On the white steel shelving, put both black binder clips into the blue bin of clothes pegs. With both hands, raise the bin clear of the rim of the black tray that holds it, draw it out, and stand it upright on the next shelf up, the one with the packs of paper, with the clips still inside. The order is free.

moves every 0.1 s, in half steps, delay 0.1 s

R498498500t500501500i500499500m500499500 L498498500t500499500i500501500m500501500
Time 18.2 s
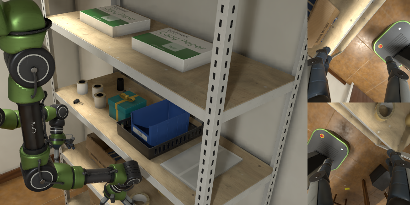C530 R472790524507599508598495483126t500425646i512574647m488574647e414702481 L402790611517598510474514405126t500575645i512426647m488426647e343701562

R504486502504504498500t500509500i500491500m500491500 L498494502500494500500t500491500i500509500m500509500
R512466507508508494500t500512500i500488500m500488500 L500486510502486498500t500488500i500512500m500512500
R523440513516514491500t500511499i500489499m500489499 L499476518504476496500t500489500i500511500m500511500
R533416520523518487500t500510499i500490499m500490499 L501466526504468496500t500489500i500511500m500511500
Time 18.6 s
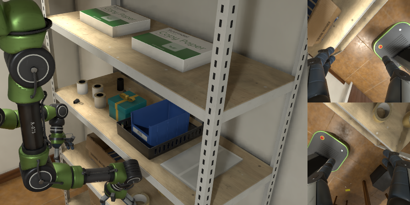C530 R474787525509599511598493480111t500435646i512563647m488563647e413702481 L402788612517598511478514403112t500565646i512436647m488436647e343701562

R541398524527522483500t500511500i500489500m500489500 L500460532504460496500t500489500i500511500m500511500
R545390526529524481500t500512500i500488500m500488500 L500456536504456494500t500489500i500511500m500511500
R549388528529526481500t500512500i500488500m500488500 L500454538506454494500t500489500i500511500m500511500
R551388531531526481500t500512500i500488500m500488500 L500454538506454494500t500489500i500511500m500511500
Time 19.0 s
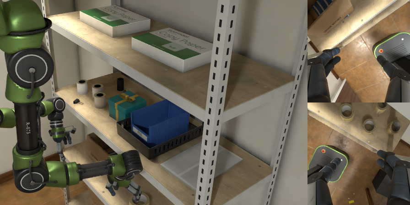C530 R481770529520595524594489467084t500449645i512549647m488549647e408701479 L402782618517597517501517401085t500552646i512449647m488449647e343701560

R552388533531526481500t500512500i500488500m500488500 L500454538506456494500t500489500i500511500m500511500
R554390533531526481500t500503500i500497500m500497500 L500454538506456494500t500489500i500511500m500511500
R558394535531524481500t500513498i500490499m500490499 L500454538504456494500t500496499i500504499m500504499
R562398539531524481500t500502500i500498500m500498500 L500452538504454494500t500486497i500511498m500511498
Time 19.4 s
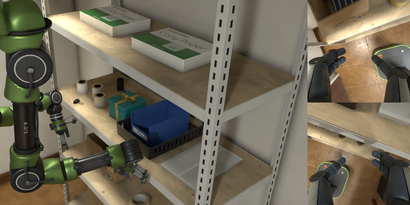C530 R491751535534587536586487451062t500460645i512539647m488539647e405701479 L402774625514596525528520406059t500538646i512462647m488462647e342701558

R566402541531524483500t500513498i500490499m500490499 L500452540504454494500t500496499i500503499m500503499
R570404543531524483500t500499501i500499501m500499501 L500452540506454492500t500487498i500510499m500510499
R572406544531522483500 L500454540506456492500t500504501i500498501m500498501
R572406546531522483500 L500454538506456492500
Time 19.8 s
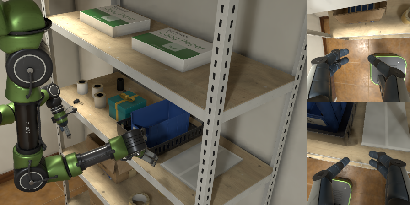C530 R503734543548576544577489437048t500468645i512533647m488533647e408702480 L402766632510595530552521417041t500528644i512470645m488470645e342701557

R570410545531520483500i500501500m500501500 L498454538504456492500
R568414543529520485500 L498454540504454492500
R560422539527518487500 L498454540504454492500
R552432535523516489500 L500454540504454492500
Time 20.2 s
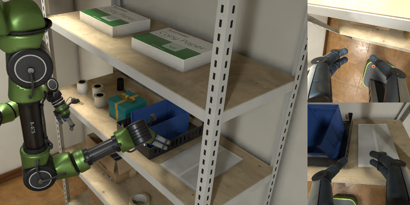C530 R515719550559563550568494427052t500465646i512534647m488534647e414702482 L402758639505594535573520435052t500535645i512466646m488466646e343701556

R543444528520512491500 L498454540504456490500
R533456522516510491500 L498454542506456490500
R521470513 L498456542506456490500
R510484506506504496500 L500458544504456490500
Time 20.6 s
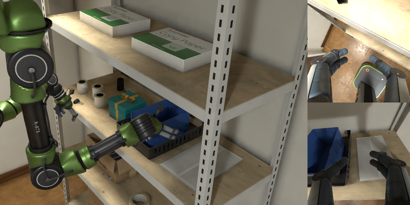C530 R523709555566554552562499421052t500465646i512534647m488534647e419702483 L402751646501593538589517457052t500535645i512466646m488466646e343701557

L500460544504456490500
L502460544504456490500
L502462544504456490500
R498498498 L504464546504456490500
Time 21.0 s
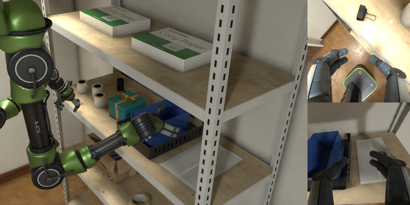C530 R524708556567553552561500421052t500465646i512534647m488534647e419702484 L402744654495592539597513482052t500535645i512466646m488466646e345701560

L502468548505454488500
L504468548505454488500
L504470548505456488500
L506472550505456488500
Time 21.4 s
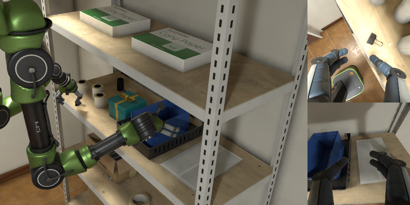C530 R524708556567553552561500421052t500465646i512534647m488534647e419702484 L403738662491591539599506509052t500535645i512466646m488466646e347702564

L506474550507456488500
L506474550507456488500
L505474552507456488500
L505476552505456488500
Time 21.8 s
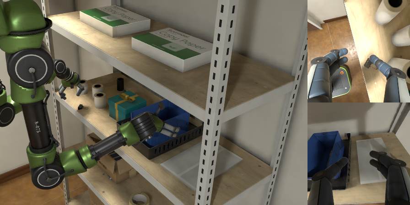C530 R524708556567553552561500421052t500465646i512534647m488534647e419702484 L404734671487591539594499534052t500535645i512466646m488466646e351702570

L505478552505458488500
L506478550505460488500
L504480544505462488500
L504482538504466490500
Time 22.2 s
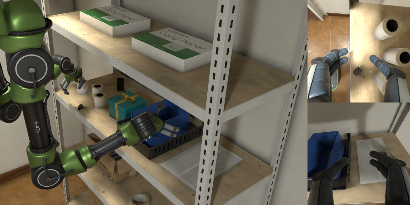C530 R524708556567553552561500421052t500465646i512534647m488534647e419702484 L405731680484591537582492556052t500535645i512466646m488466646e355702577

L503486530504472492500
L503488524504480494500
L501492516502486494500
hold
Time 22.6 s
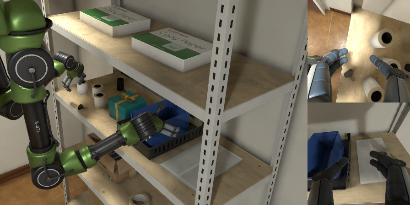C530 R524708556567553552561500421052t500465646i512534647m488534647e419702484 L405729685482591537572487568052t500535645i512466646m488466646e358701582

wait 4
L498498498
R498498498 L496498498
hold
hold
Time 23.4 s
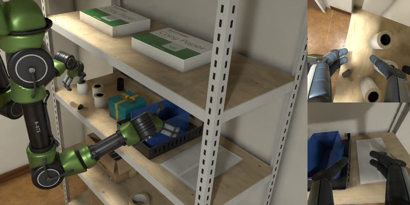C530 R524708556567553552561500421052t500465646i512534647m488534647e419702484 L405728686482591536570486570052t500535645i512466646m488466646e358701583

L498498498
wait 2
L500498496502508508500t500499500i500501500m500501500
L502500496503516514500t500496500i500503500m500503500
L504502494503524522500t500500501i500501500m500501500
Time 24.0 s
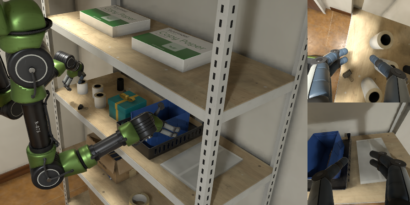C530 R524708556567553552561500421052t500465646i512534647m488534647e419702484 L405728686481591537572487568051t500535645i512466646m488466646e358701582

L506504494503528526500t500500501
L508504494503532528500t500501500
L508502494503534530500
L508502494503536530500
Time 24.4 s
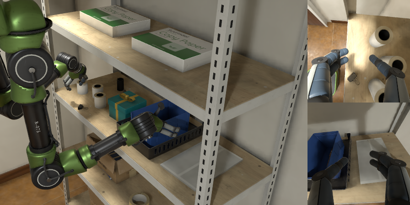C530 R524708556567553552561500421052t500465646i512534647m488534647e419702484 L406729685474587542584498555050t500534646i512467647m488467647e359701583

L508500494502536532500
L508500494502536532500
L508500494502536532500
L508500494501536530500
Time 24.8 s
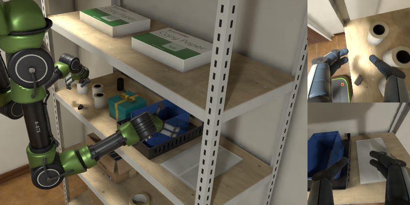C530 R524708556567553552561500421052t500465646i512534647m488534647e419702484 L408729685468581550592514536050t500534645i512467647m488467647e360701583

L508500494501534530500
L508500494501534530500
L510500494500536532500
L510498496500536532500
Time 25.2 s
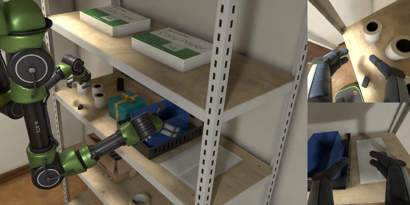C530 R524708556567553552561500421052t500465646i512534647m488534647e419702484 L410729684465574557593531517050t500534645i512467647m488467647e360701583

L510498496498536532500
L510498496498536532500
R498498498 L510498494498536532500
L510496494499536530500
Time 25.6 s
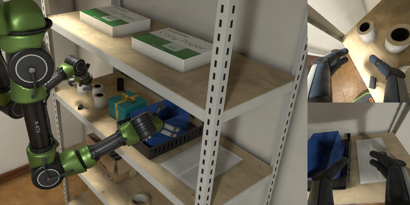C530 R524708556567553552561500421052t500465646i512534647m488534647e419702484 L412729684464568565587549497050t500534645i512467647m488467647e362701584

L510496496499534530500
L510496496499534530500
L512496497496536532500
L512496497496536532500
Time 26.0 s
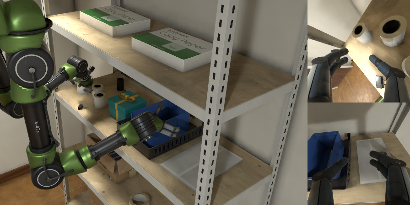C530 R524708556567553552561500421052t500465646i512534647m488534647e419702484 L414728684467562571574564480050t500534645i512467647m488467647e363700584

L512496497496536532500
L512498497496534532500
L512498497496536532500
L514496497497536530500
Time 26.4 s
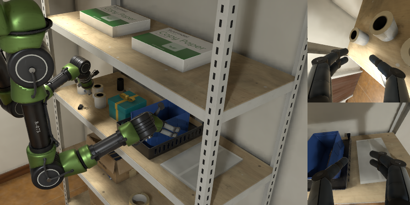C530 R524708556567553552561500421052t500465646i512534647m488534647e419702484 L416728684471557577555576464050t500534645i512467647m488467647e364700585

L514496497497536530500
L514496497497534530500
L514498497496534532500
L514498497496536532500
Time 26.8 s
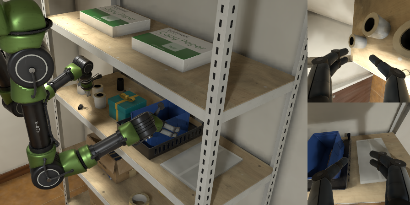C530 R524708556567553552561500421052t500465646i512534647m488534647e419702484 L419728684478554581532583453050t500534645i512467647m488467647e366700586

L514498497494536532500
L514496497494536532500
L516496497494534532500
L516496497494534532500
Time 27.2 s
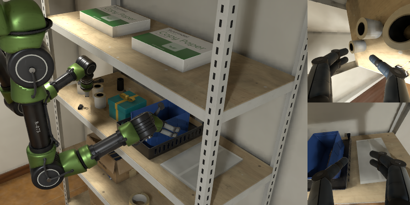C530 R524708556567553552561500421052t500465646i512534647m488534647e419702484 L422727683485553583505585447050t500534645i512467647m488467647e368699587

L516498497495534530500
L516498495495536530500
L516496497495536530500
L514496495494536532500
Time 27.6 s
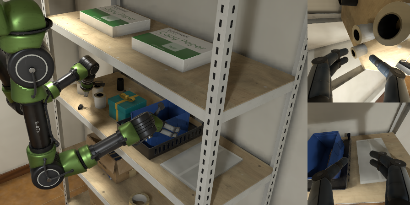C530 R524708556567553552561500421052t500465646i512534647m488534647e419702484 L425727683493554584479581446050t500534645i512467647m488467647e370699588

L514496495494534532500
L516498495492534532500
L516496495493534530500
L516496495493536530500
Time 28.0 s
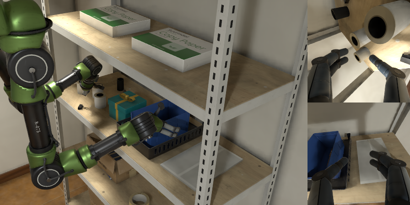C530 R524708556567553552561500421052t500465646i512534647m488534647e419702484 L428727682500557582453573450050t500534645i512467647m488467647e372698589

L514496495493534530500
L510498494495524522500
L504498496
hold
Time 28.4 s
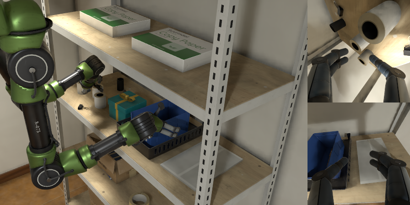C530 R524708556567553552561500421052t500465646i512534647m488534647e419702484 L431727682505560580434562457050t500534645i512467647m488467647e374697590

hold
hold
L504498496498512510500
L510496494495524520500
L514496493491532528500
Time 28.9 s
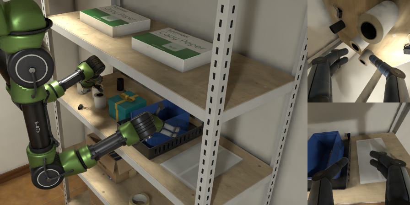C530 R524708556567553552561500421052t500465646i512534647m488534647e419702484 L431727681506561579431560460050t500534645i512467647m488467647e374697590

L514496491491534530500
L514498491491536530500
L514498491491536530500
L515498489489536529500
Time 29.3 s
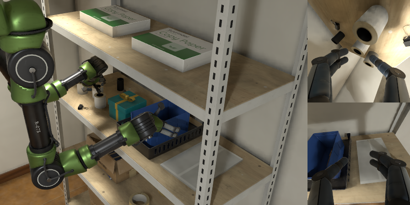C530 R524708556567553552561500421052t500465646i512534647m488534647e419702484 L434726680511567573415544473050t500534645i512467647m488467647e376697591

L515496489489536527500
L515498487489536527500
L513498487487536529500
L513498485487534529500
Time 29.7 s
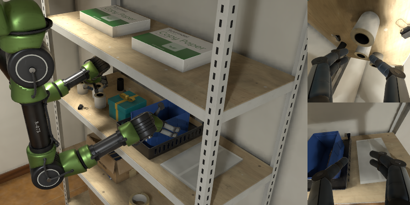C530 R524708556567553552561500421052t500465646i512534647m488534647e419702484 L437726678514574566404528490050t500534645i512467647m488467647e378696591

L511496485485534529500
L509498482485534527500
L509498482485534527500
L507498482485534527500
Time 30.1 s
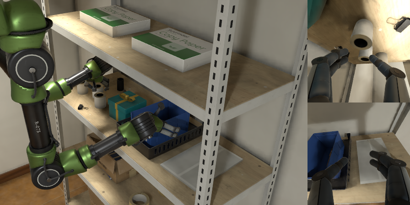C530 R524708556567553552561500421052t500465646i512534647m488534647e419702484 L439726675513582556401511508050t500534645i512467647m488467647e380695592

L507498482483536527500
L503498482483536527500
L501500482483536527500
L499500484483536527500
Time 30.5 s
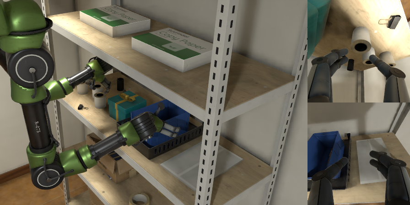C530 R524708556567553552561500421052t500465646i512534647m488534647e419702484 L441727672510589545404497528050t500534645i512467647m488467647e382694593

L497500484483536525500
L495500486483536525500
L491502486483536525500
L489502487481536525500
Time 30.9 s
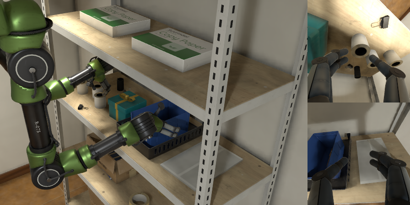C530 R524708556567553552561500421052t500465646i512534647m488534647e419702484 L440727669504594533414487549050t500534645i512467647m488467647e383694593

L487504487481536523500
L484504491481536523500
L480504491481536523500
L478504493481536523500
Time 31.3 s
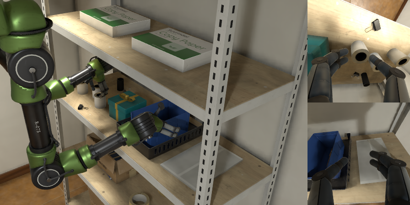C530 R524708556567553552561500421052t500465646i512534647m488534647e419702484 L438728667496597522429482568050t500534645i512467647m488467647e383693594

L476506493481536523500
L474508497481536521500
L472508497481536521500
L470510499481538521500
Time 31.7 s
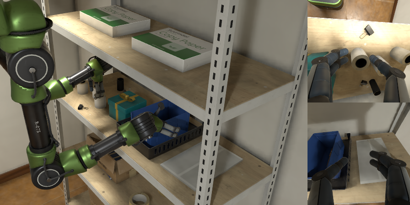C530 R524708556567553552561500421052t500465646i512534647m488534647e419702484 L434729666487598512447482583050t500534645i512467647m488467647e382694594

L470510501481538521500
L468512502481538521500
L466512504481538521500
L466514502481538521500
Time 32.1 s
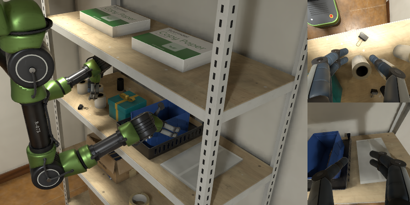C530 R524708556567553552561500421052t500465646i512534647m488534647e419702484 L429731666476597505469487594050t500534645i512467647m488467647e381694594

L466514504481538521500
L466514504481538521500
L464514504481538521500
L466514504481536521500
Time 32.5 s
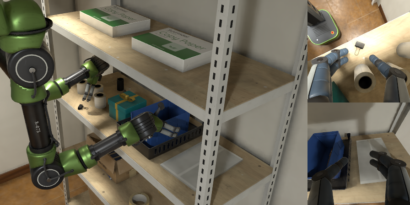C530 R524708556567553552561500421052t500465646i512534647m488534647e419702484 L423734667465594501492496600050t500534645i512467647m488467647e379695594

L466514504483536519500
L470512505483532517500
L474510503485528515500
L480506503489524511500
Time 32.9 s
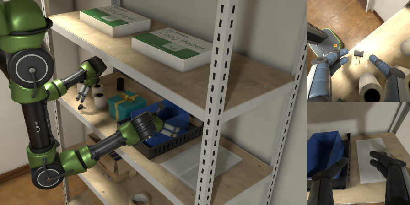C530 R524708556567553552561500421052t500465646i512534647m488534647e419702484 L417736668454589499512507599050t500534645i512467647m488467647e377696594

L484506501492518510500
L490504500496512506500
hold
hold
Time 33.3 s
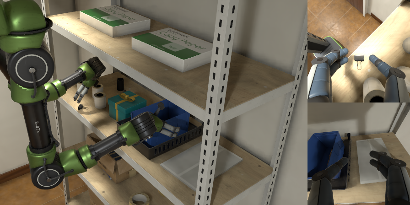C530 R524708556567553552561500421052t500465646i512534647m488534647e419702484 L415737668449586500522513597050t500534645i512467647m488467647e376696593

L498498500500500500500
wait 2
L496518496
L494538496
L492554496
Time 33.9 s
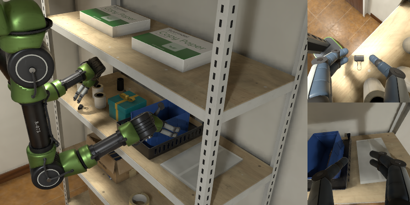C530 R524708556567553552561500421052t500465646i512534647m488534647e419702484 L415738668449586500522513597050t500534645i512467647m488467647e376696593

L490554498
L490544498
L492532498
L496518498
